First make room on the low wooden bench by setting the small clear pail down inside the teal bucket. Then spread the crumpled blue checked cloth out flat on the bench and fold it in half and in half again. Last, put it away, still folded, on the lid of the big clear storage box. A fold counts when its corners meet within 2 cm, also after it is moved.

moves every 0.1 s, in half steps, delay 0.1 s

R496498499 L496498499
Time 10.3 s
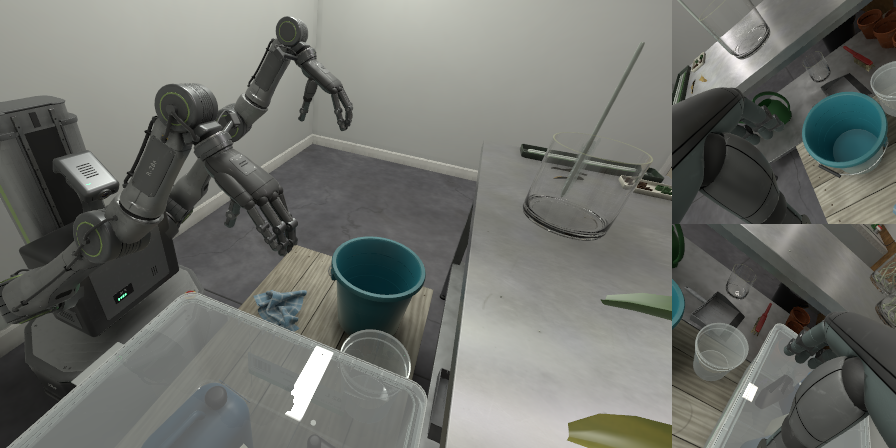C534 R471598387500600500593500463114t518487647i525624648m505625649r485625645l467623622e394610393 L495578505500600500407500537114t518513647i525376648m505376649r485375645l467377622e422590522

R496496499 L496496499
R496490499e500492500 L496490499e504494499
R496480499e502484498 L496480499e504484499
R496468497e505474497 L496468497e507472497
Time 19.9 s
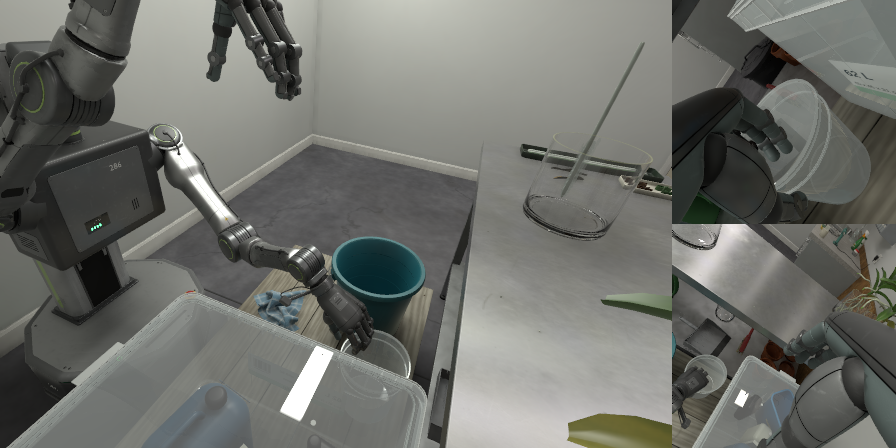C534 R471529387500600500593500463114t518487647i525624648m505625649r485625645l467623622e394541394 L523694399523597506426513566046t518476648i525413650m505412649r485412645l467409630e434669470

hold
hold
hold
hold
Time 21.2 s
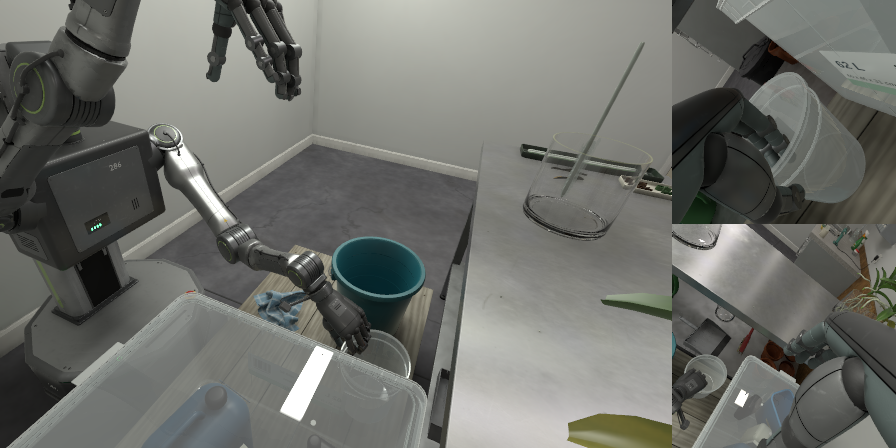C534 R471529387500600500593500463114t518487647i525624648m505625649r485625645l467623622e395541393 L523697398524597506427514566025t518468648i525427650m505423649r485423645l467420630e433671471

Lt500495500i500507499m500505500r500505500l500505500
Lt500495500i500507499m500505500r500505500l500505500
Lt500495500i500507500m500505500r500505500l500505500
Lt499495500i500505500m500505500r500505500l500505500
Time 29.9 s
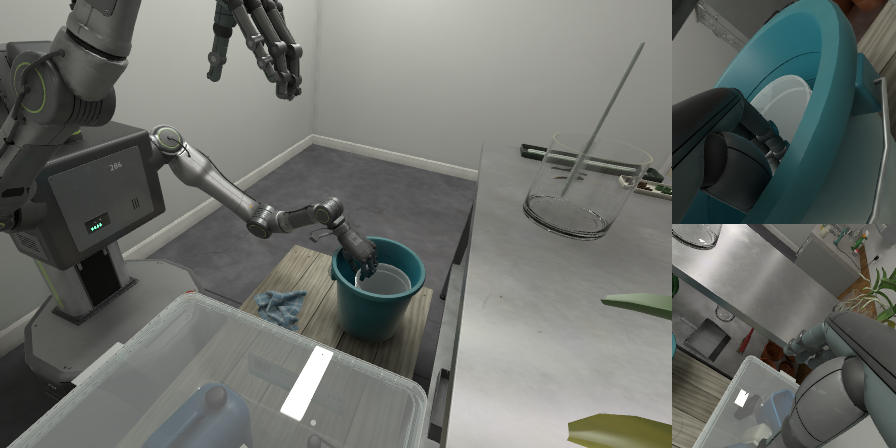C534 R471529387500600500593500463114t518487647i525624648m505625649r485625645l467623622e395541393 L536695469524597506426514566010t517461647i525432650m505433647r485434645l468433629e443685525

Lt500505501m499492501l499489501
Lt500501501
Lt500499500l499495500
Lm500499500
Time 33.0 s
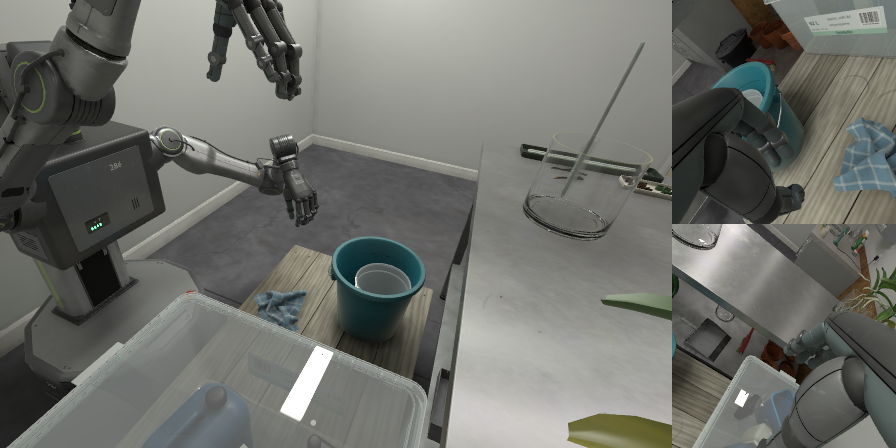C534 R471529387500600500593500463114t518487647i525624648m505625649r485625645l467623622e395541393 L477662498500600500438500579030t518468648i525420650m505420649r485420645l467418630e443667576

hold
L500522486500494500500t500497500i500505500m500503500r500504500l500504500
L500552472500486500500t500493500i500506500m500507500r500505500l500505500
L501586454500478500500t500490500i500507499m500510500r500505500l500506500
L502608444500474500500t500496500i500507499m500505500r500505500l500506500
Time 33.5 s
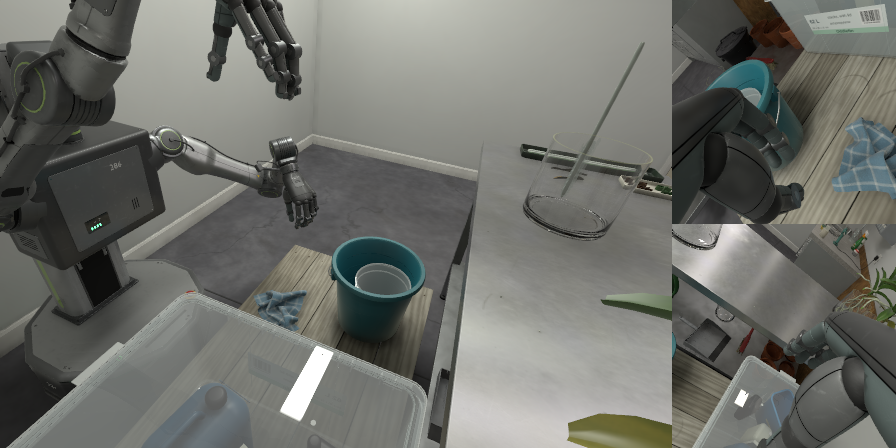C534 R471529387500600500593500463114t518487647i525624648m505625649r485625645l467623622e395541393 L477667496499600500435500576022t518464648i525425650m505425649r485424645l467421630e440676569

L503620438500470498500t500496500m500504500r500505500l500505500
L502626436500468498500t500498499i500502500m500501500
L502628434502468498500t501490497i500504499m500503499
L502630434502468498500t500499500i501500500m500501500
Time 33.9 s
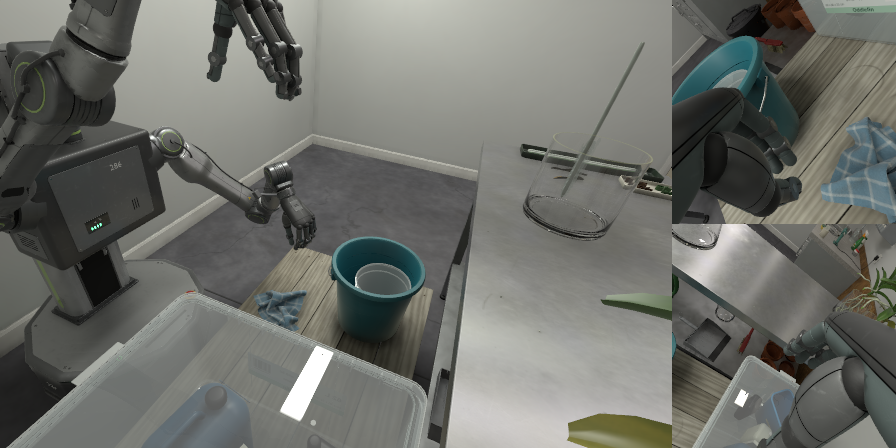C534 R471529387500600500593500463114t518487647i525624648m505625649r485625645l467623622e395541393 L478687486499600499423500564011t518459647i525430649m505430649r485429645l467427630e428698547

L502630434502468498500t500497500i500501500m500501500
L502630434502468498500t499505502i500498501m500499501
L502628436502470498500t500501500i500499500m500501500
L503624442502472498500t500502501i500499500m500499500
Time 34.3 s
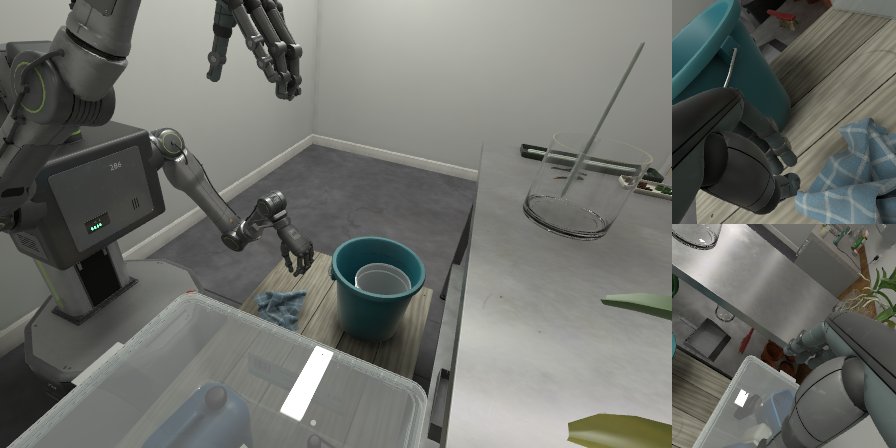C534 R471529387500600500593500463114t518487647i525624648m505625649r485625645l467623622e395541393 L479705476499600499414500551007t518456647i525431649m505431649r485429645l467427630e413710530

L501616456500478498500
L501604468500484498500m500499500
L500580484
L499554492
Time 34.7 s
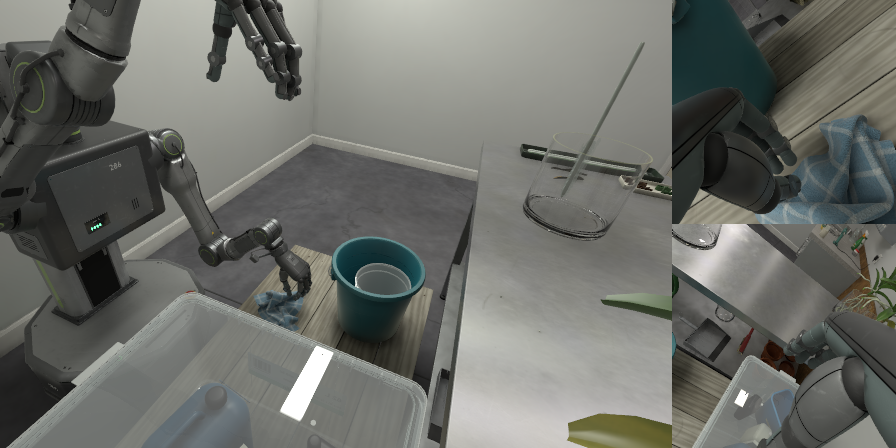C534 R471529387500600500593500463114t518487647i525624648m505625649r485625645l467623622e395541393 L479725468499600499408499539010t518458648i525430649m505430649r485429645l467427630e396717515

L500530498
hold
hold
L500498500500500498500
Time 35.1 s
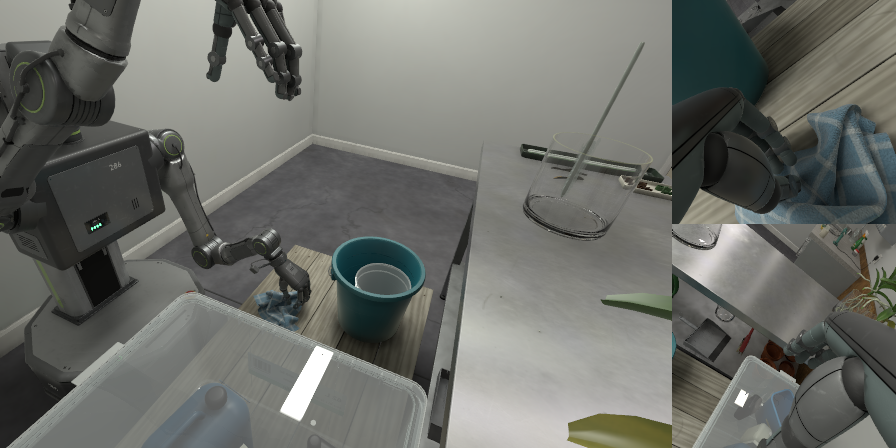C534 R471529387500600500593500463114t518487647i525624648m505625649r485625645l467623622e395541393 L479732467499600500407499538010t518458648i525430649m505430649r485429645l467427630e391719514

hold
hold
L498500500
L498506500
L498510500
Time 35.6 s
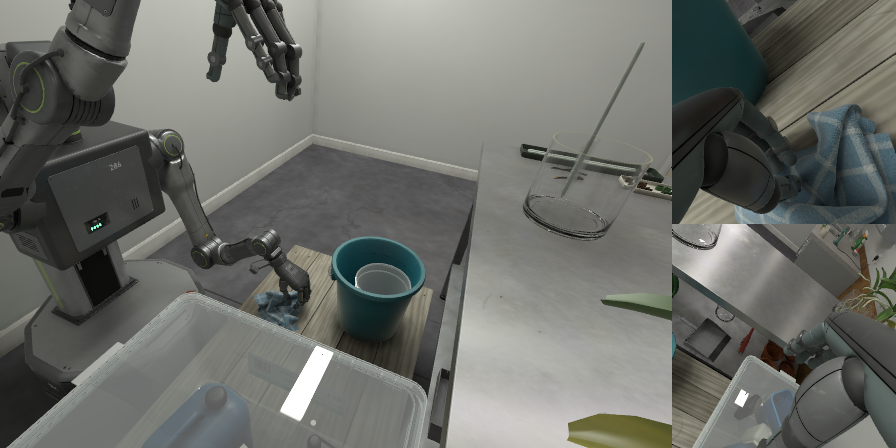C534 R471529387500600500593500463114t518487647i525624648m505625649r485625645l467623622e395541393 L479732467500600500407500538010t518458648i525430649m505430649r485429645l467427630e391719514

L500512500
L500512500
L500512500
L500514502
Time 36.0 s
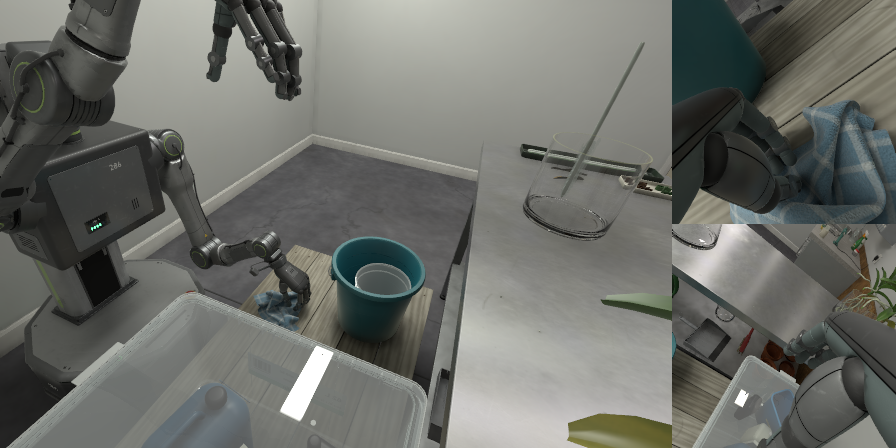C534 R471529387500600500593500463114t518487647i525624648m505625649r485625645l467623622e395541393 L479734467500600500407500538010t518458648i525430649m505430649r485429645l467427630e390719514

L498514502
L498514502
L500498500
hold
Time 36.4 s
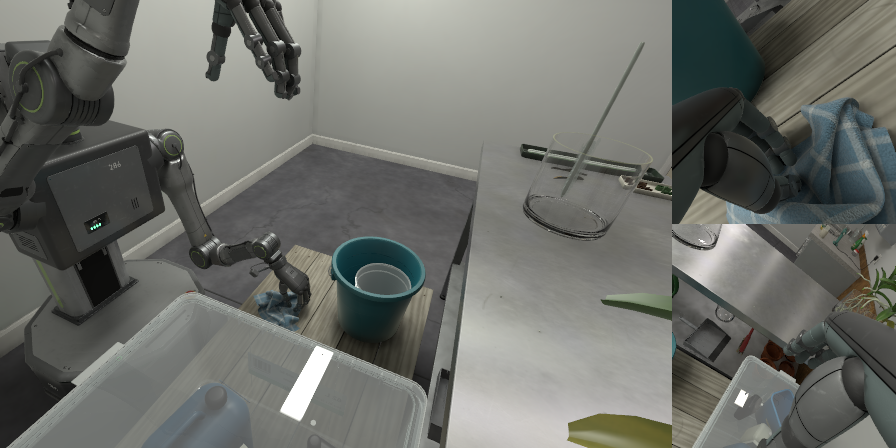C534 R471529387500600500593500463114t518487647i525624648m505625649r485625645l467623622e395541393 L479735467500600500407500538010t518458648i525430649m505430649r485429645l467427630e389719514

L500498500t500501500
hold
hold
hold
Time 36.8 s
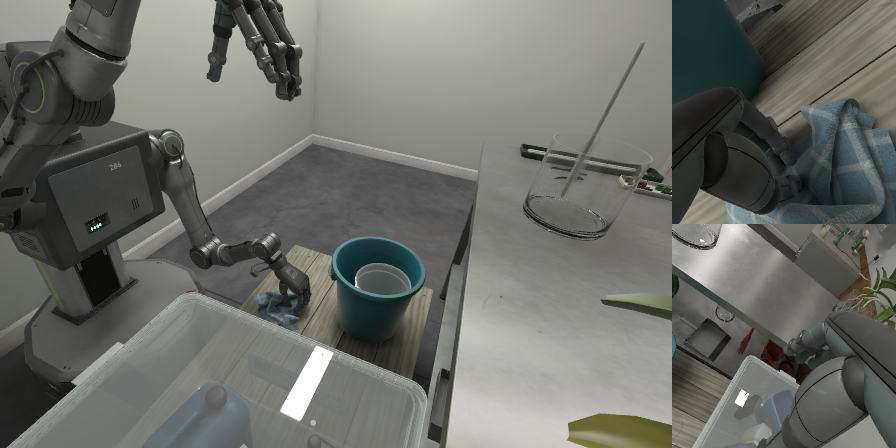C534 R471529387500600500593500463114t518487647i525624648m505625649r485625645l467623622e395541393 L479735467500600500407500538010t518458648i525430649m505430649r485429645l467427630e390719514

L509502495500500498500
L520504489499498496500
L537506479497498491500
L553508469496498489500
L564508461496500485500t501498499
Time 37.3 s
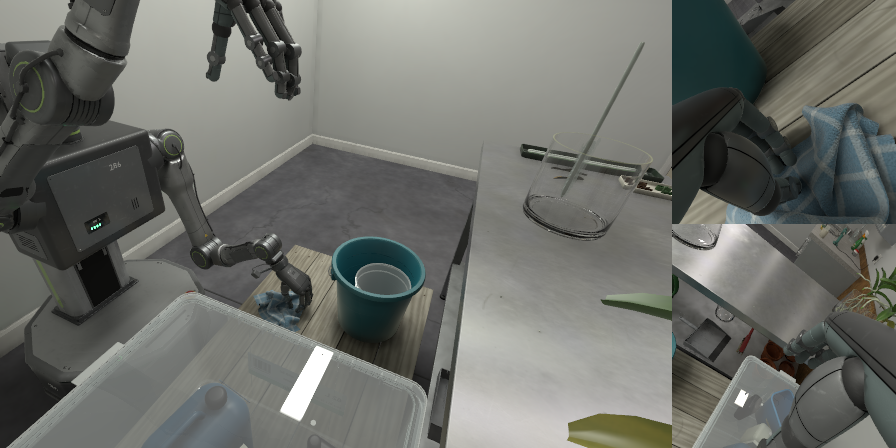C534 R471529387500600500593500463114t518487647i525624648m505625649r485625645l467623622e395541393 L482735465502600499407502537012t517460648i525430649m505430649r485429645l467427630e391719513

L567508455494500485500t502497499
L566510449494500483500t502495499
L561508446492500483500t502497499i500499500r500501500l500501500
L546500452494500485500t502494499i500501500m500501500r500505500l500505500
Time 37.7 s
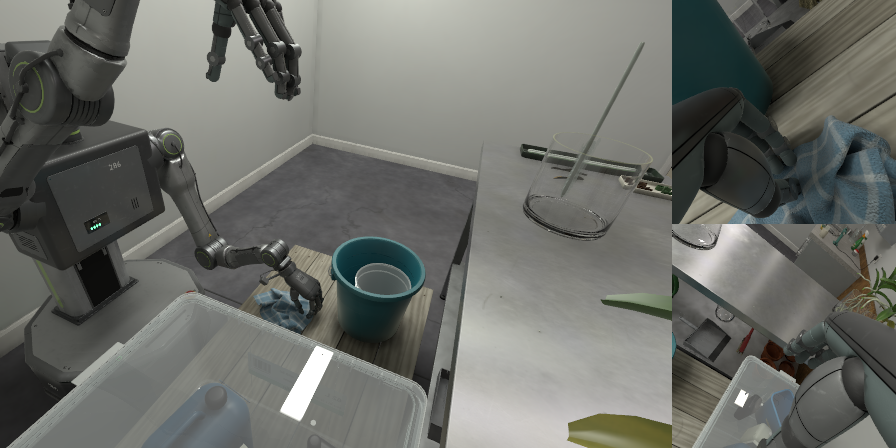C534 R471529387500600500593500463114t518487647i525624648m505625649r485625645l467623622e395541393 L493735459508600497408509537012t517460648i525430649m505430649r485429645l467427630e397716510

L530486464496500487500t502491498i500504499m500502499
L507456483t502489497i500506498m500503499
L488420502501502492500r500502500
L480392527507506493500t500497499l500501500
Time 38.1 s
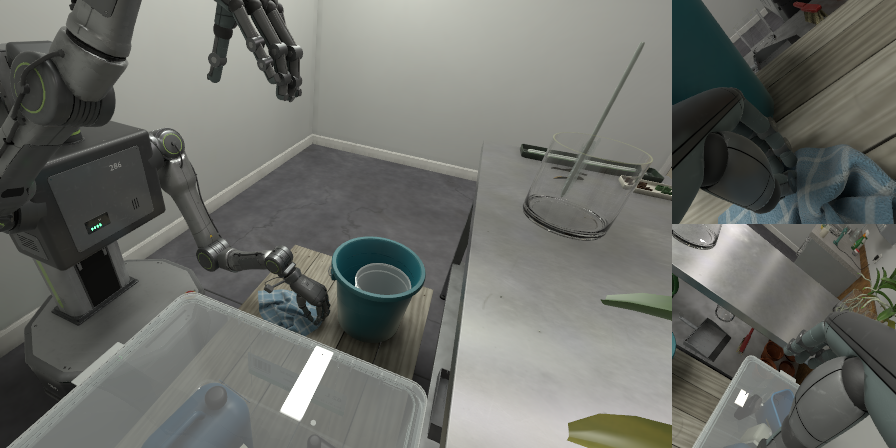C534 R471529387500600500593500463114t518487647i525624648m505625649r485625645l467623622e395541393 L499733452515599494408516537001t519451646i525433648m505432648r485434645l467432630e399714506

L481382546513512494500t499509503i500496502m500498501r500495500l500495500
L487378563519516495500r500495500
L491378572521520495500
L495378576523522495500
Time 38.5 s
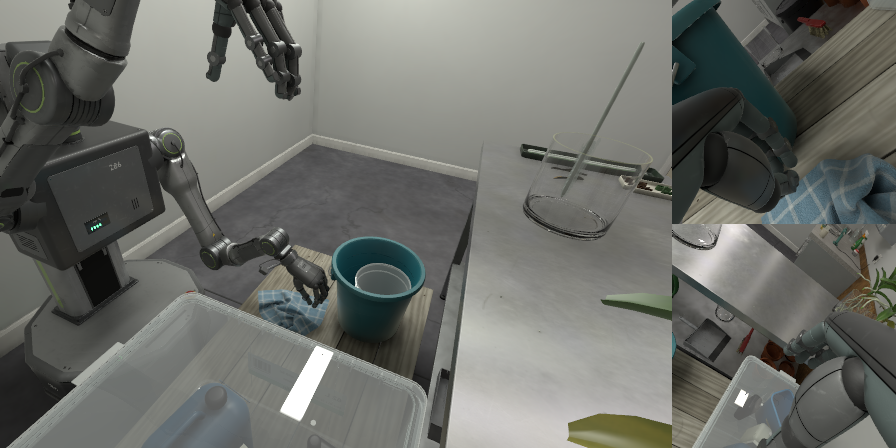C534 R471529387500600500593500463114t518487647i525624648m505625649r485625645l467623622e395541393 L496713460519598500412517544007t518456647i525431649m505431649r485430645l467428630e407712510

L495380576521524497500
L497388572516528500500
L500394567511532506500
L501406563506538511500
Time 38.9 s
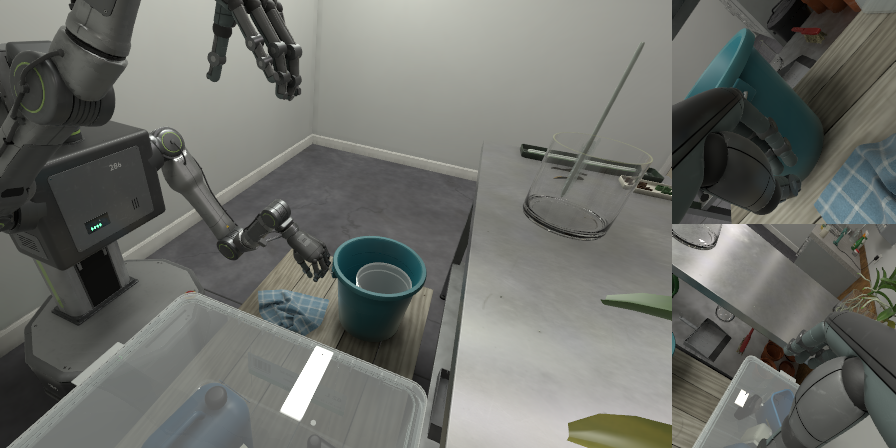C534 R471529387500600500593500463114t518487647i525624648m505625649r485625645l467623622e395541393 L496697470522597507418514555009t518458648i525431649m505431649r485430645l467427630e418707520

L499412559504544517500
L499416559501546518500
L499416559499546520500
L499416559497546520500
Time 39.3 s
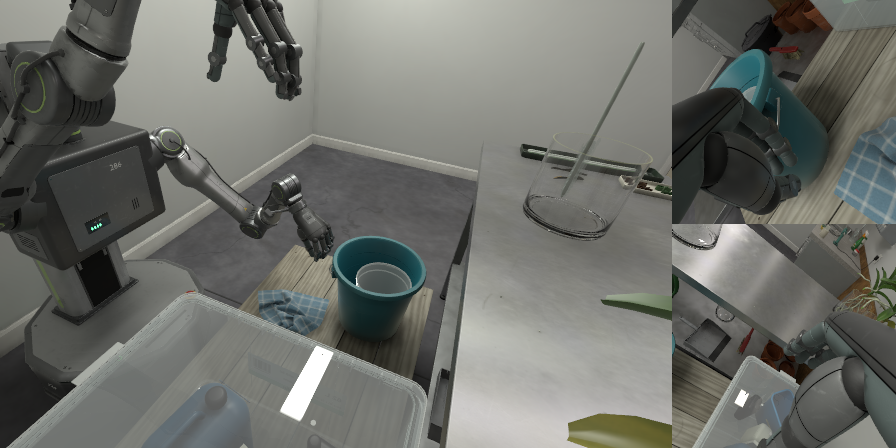C534 R471529387500600500593500463114t518487647i525624648m505625649r485625645l467623622e395541393 L496681481516599505434506575009t518458648i525431649m505431649r485430645l467427630e438689545

L500416557497546520500
L500418555495546519500
L501422551497542518500
L500436540496534516500
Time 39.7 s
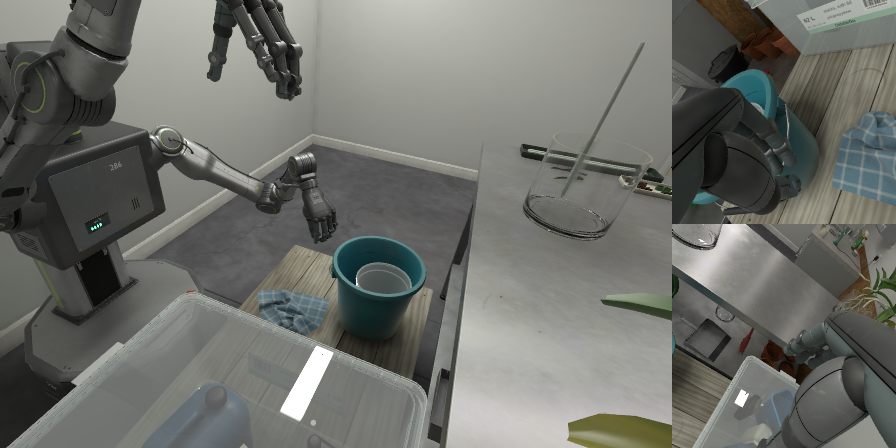C534 R471529388500600500593500463114t518487647i525624648m505625649r485625645l467623622e395541393 L496671489508600502453502588009t518458648i525431649m505431649r485430645l467427630e445675558

L500452528498524512500
L500472516499514506500
hold
hold
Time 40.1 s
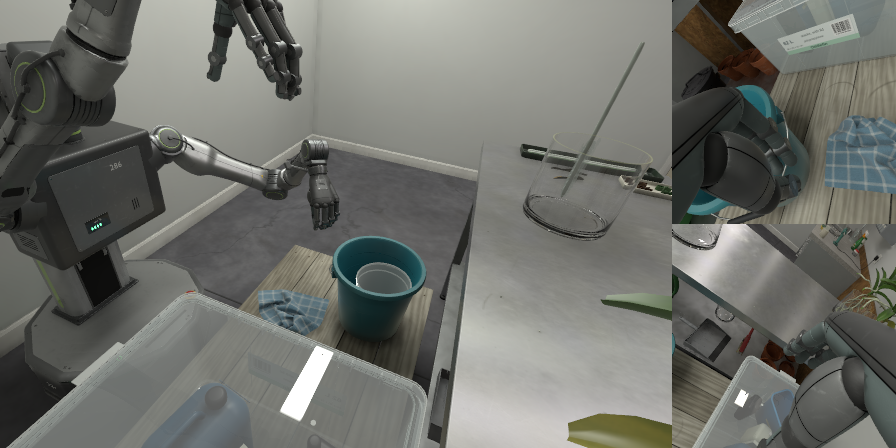C534 R471529387500600500593500463114t518487647i525624648m505625649r485625645l467623622e395541393 L496662494500600500467500594009t518458648i525431649m505431649r485430645l467427630e449665565

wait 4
L496498497
hold
hold
hold
